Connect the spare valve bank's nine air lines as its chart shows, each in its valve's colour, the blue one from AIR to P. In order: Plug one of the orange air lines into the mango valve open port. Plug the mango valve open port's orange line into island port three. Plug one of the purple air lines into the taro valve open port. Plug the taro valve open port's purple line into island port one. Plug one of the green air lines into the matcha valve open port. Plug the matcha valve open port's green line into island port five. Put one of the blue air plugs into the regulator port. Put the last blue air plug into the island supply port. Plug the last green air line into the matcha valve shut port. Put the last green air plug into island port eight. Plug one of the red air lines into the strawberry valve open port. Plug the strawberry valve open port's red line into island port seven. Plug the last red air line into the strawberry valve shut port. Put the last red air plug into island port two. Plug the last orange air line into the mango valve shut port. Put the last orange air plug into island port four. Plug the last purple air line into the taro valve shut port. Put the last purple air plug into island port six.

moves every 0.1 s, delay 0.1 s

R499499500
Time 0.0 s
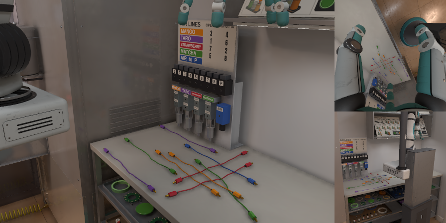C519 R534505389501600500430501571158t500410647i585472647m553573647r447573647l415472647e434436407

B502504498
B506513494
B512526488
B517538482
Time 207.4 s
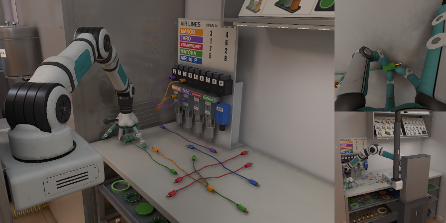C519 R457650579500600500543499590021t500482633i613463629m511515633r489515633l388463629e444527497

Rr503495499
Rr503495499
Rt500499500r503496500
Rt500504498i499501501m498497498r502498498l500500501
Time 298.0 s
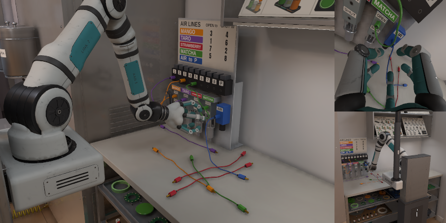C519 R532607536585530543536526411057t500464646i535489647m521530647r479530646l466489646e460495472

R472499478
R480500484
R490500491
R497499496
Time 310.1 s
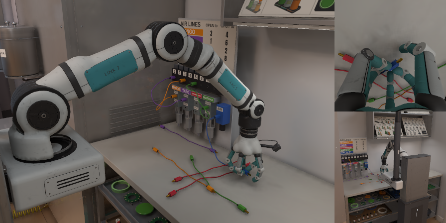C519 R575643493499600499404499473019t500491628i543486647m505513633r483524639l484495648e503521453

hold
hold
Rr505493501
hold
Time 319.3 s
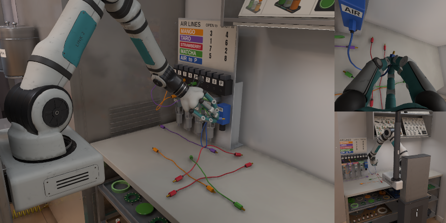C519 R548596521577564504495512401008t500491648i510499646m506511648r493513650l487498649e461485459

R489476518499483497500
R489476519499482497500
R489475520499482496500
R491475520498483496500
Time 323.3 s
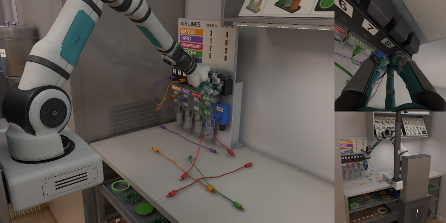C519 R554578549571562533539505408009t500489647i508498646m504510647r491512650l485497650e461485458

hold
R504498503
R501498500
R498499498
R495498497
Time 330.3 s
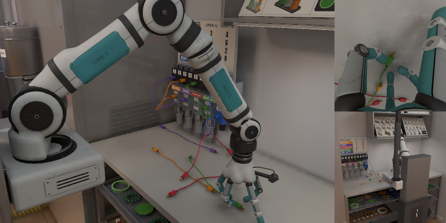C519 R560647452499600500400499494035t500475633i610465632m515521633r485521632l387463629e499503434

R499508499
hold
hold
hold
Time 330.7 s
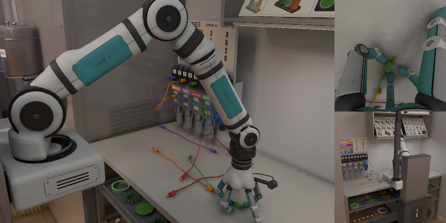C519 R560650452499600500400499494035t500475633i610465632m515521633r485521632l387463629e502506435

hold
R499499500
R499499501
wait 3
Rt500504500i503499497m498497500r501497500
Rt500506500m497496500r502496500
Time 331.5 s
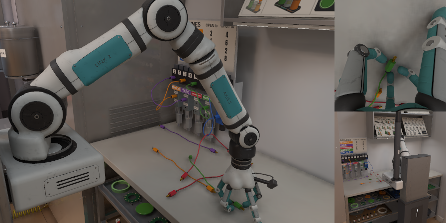C519 R560650452499600500400499494035t500475633i610465632m515521633r485521632l387463629e501506435

Rm497496500r503496500
Rt500505500m497496500r503496500
Rt500505500m497496500r503496500
Rt500505500m497496500r503496500
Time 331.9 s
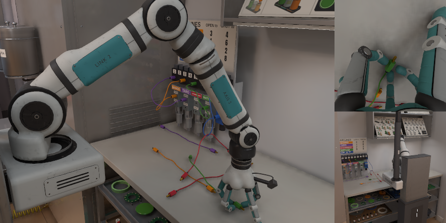C519 R560650452499600500400499494024t500481633i610464632m512516633r488517633l387463629e501506435

Rt500505500m497495500r500499500
Rt500499500m497495500r499501500
Rt500501499m500499499r501499499
Rt500509493i501499499m496494494r505492494l502501501
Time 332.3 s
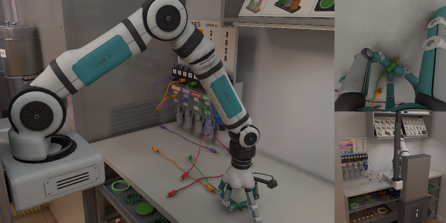C519 R560650452499600500400499494017t500485634i610464632m509512634r489515633l387463629e501506435

Rt500516488i498500502m493490490r509488491l505502504
Rt500513490i494502505r507490492l506502505
R499497499t500512490i493503506r507490492l506502505
R499494499t500513490i494502505m494489491l506502505
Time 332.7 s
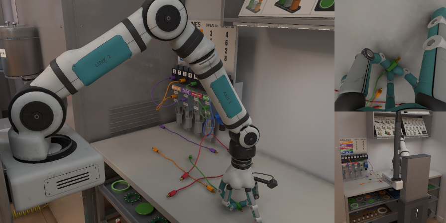C519 R560650452499600500400499494012t500487632i608465634m507512632r491513631l392465633e501506435

R501487498i494502504r507489492l506502505
R503480496t500513489i497501502m494488490r507489491l506502504
R503481496t500514489i497501502r507488490l506502504
Rt500514488i496501503m493487489l506502504
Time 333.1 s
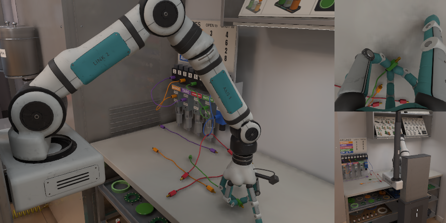C519 R561644451499600500400500494012t500488632i601467639m507512632r491513632l400467639e499502433

R500498499t500515488r508488489l507502504
Rt500515487i498501501m493486488
Ri502499499r508487488
Rt500516486i502499498m493485487l503501501
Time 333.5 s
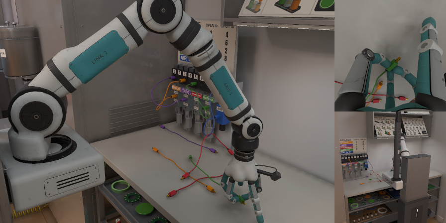C519 R561643451499600500400499494012t500488632i597469642m507512632r491513632l407469643e499502433

Ri499500500r509486487l503501501
Rt500517485
Ri496502503m492484486r509486486
Ri491503505l505502501
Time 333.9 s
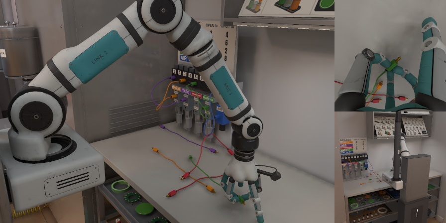C519 R561643451499600500400499494012t500488632i597468641m507512632r491513632l410471644e499502433

Ri492503504l516505506
Ri481506508l519506506
Ri481506507l519506505
Ri482506506l519507503
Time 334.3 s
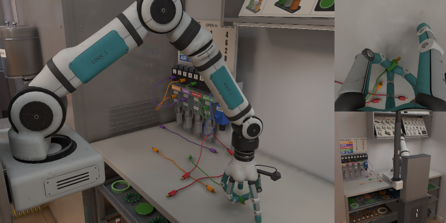C519 R561643451499600500400499494012t500488632i582473649m507512632r491513632l426476650e499502433

Ri487504503l519507502
Ri491503501l519506501
Ri494502500l519506499
Ri494502500m492483485r509485486l517505499
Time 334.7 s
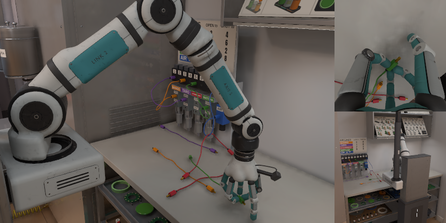C519 R561643451499600500400499494011t500489631i567478653m507512632r492513632l446483652e499502433

Rt500513487i494502499m492483484l515505499
hold
hold
hold
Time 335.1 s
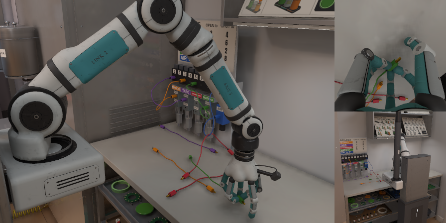C519 R561643451499600500400499494010t500491629i559481652m507512632r492513632l465489651e499502433

Ri493502499r495506498l515505496
Rr494508502l511503499
Ri493502498r490512508l510503499
Ri494502498r494507507l510503498
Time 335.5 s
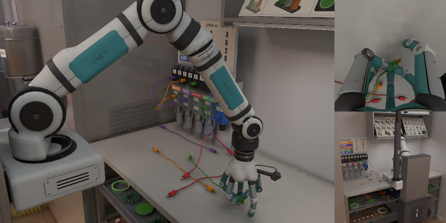C519 R561643451499600500400499494013t500492628i554483651m506513632r489517631l475492649e499502433

Ri495502498r498502505l511504497
Rt500511490i494502498r500500504
Ri495502497
hold
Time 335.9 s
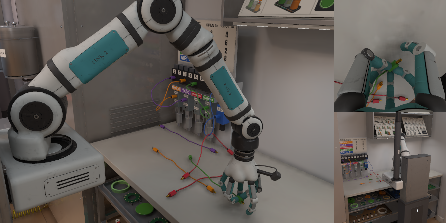C519 R561643451499600500400499494018t500492628i547485649m506513633r483523640l486496647e499502433

hold
Rr505493501l503501499
Rl504501499
Rr505493501l505501498
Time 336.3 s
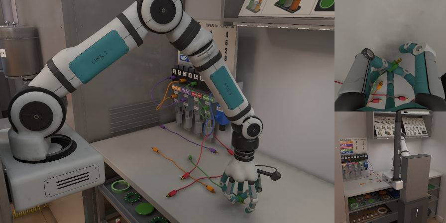C519 R561643451499600500400499494016t500492628i543486646m506513633r485521643l488496647e499502433

Rr505493501
Rr505493500
Rr503495501l504501497
hold
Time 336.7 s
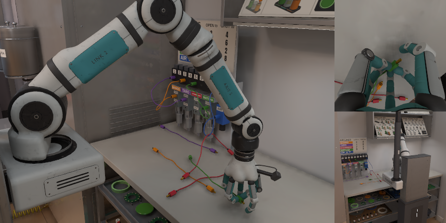C519 R561643451499600500400499494010t500492628i543486646m506513632r491513644l489496647e499502433

Rr501498502l500500499
Rr502497501
Rr502497501l500501500
Rr501499501l501501500
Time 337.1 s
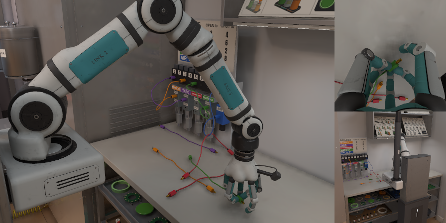C519 R561643451499600500400499494009t500492628i543486646m506513632r491512647l488496647e499502433

Rr500500501l502502500
Rt500497500m500497497r499501499l503502499
Rt500488510m507507502r499502499l504502499
Rt500484513m512511508r499501499l505502498
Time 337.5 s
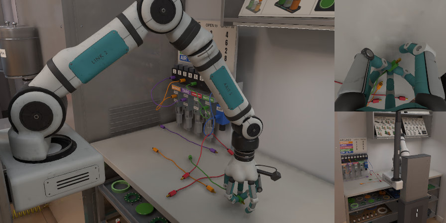C519 R561643451499600500400499494011t500490629i543486646m507513632r491512647l488497647e499502433

Rt500487512m511511508l505501497
Rt500495506m506507506l500499499
Rt500503500m500503503l497499501
Rt500505498m498500501
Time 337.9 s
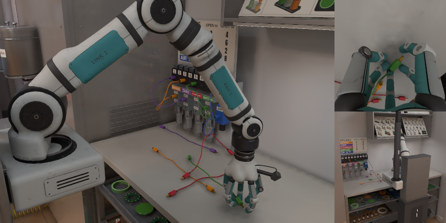C519 R561643451499600500400499494031t500476643i543486646m518524640r490513647l492497645e499502433

Rt500504498l498499501
Rt500502499m498498500
hold
Rt500501499
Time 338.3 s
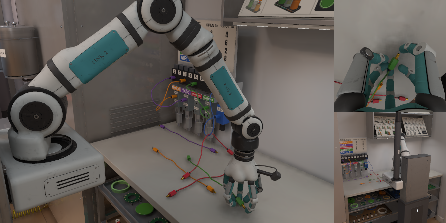C519 R561643451499600500400499494027t500481641i543486646m516523641r490513647l489496647e499502433

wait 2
Rt500492507m497493502
Rm497493501
Rm498496502
Rm501501503
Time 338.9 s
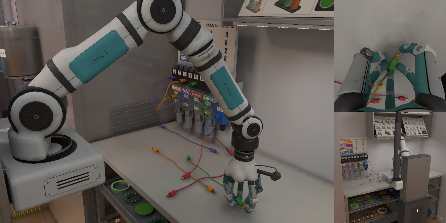C519 R561643451499600500400499494027t500474646i543486646m513517643r490513647l489496647e499502433

Rm502503504
hold
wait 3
R499499499496500499500
R499499500492500497500
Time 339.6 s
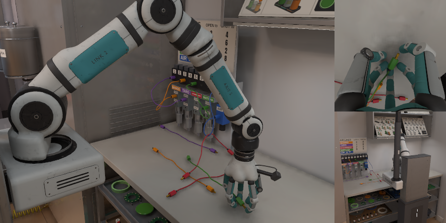C519 R561643451499600499400499495030t500473647i543486646m515520647r490513647l489496647e499502433

R499498501489500495500
R499498501486500495500
R498499501485500494500
R499499501484500494500
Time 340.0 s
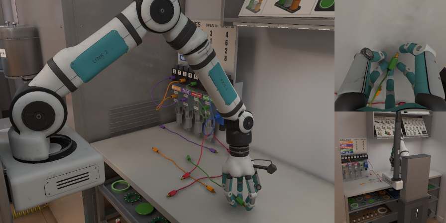C519 R561642451506598481400505494030t500473647i543486646m515520647r490513647l489496647e497502439

R499499501484500494500
R499499501484500494500
R498500501484500494500
R499500501485500493500
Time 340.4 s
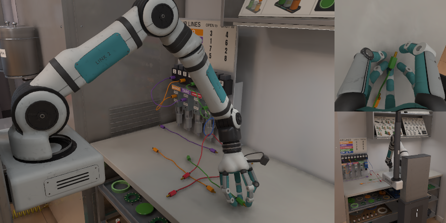C519 R561642451514590459401512492030t500473647i543486646m515520647r490513647l489496647e496505447

R499500501486499494500
R499499501488499495500
R499499500490500496500
R499500499493500497500
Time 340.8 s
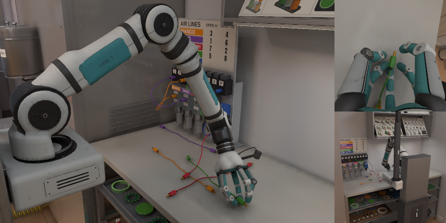C519 R561642451522579442402519488030t500473647i543486646m515520647r490513647l489496647e496510454

hold
R500499499499500500500
hold
hold
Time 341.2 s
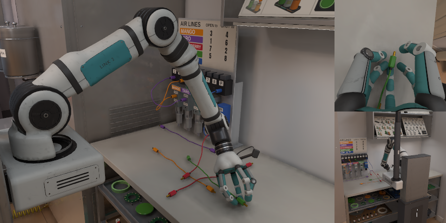C519 R561642451523575439403520487030t500473647i543486646m515520647r490513647l489496647e496512457

hold
hold
R499500499
R499500498
hold
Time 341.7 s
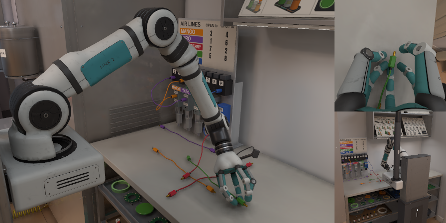C519 R561642451523575439403520487030t500473647i543486646m515520647r490513647l489496647e496513457

hold
hold
Rt500513500i492502502m495493500
hold
Ri492502502m495493500
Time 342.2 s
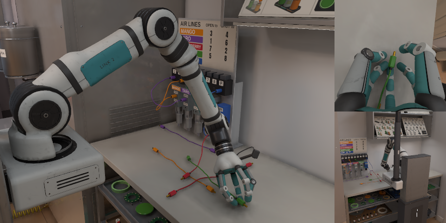C519 R561642451523575439403520487027t500476647i542487647m514519647r490513647l489496647e496513457

Ri492503502m495493500
Ri492503501m495493500
Rt500501499i492503501m495493499
Ri492503501m495493499l500501500
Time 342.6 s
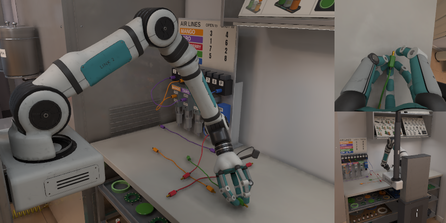C519 R561642451523575439403520487015t500485647i532490650m509512649r490513647l488496647e496513457

Rt500502498i492503500m494492497
Rt500503497i490503499m494492496l501503499
Rt500505497i488504497l502503498
Rt500506497i488503497
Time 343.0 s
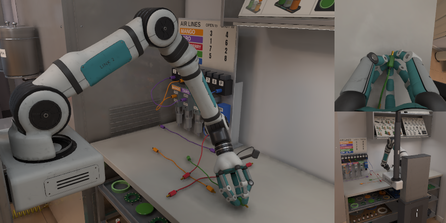C519 R561642451523575439403520487014t500484647i523493650m506510650r490513647l488496647e496513457

hold
Rt500500501i486504494l501498500
Rt500507501i488503495m499494496r505493499l511500497
Rt500512499i483504492m500494496r506492498l511500497
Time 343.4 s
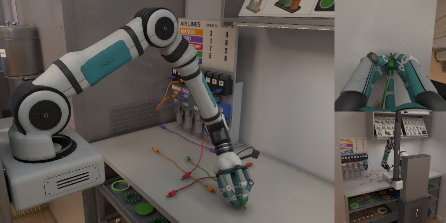C519 R561642451523575439403520487013t500485646i517495650m505511650r490513647l487497647e496513457

Rt500512498i482504490r507492497
Rt500515496i482502490r507491496l509501496
Rt500520491r508489493
Rt500522486i483501491r508489493
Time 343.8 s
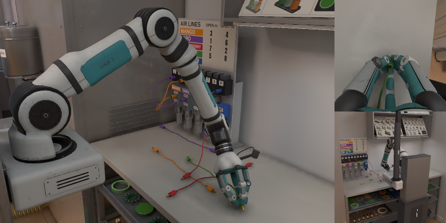C519 R561642451523575439403520487010t500488650i515498649m507512649r493511648l488497648e496513457

Rt500517488m497491496l509501496
hold
hold
hold
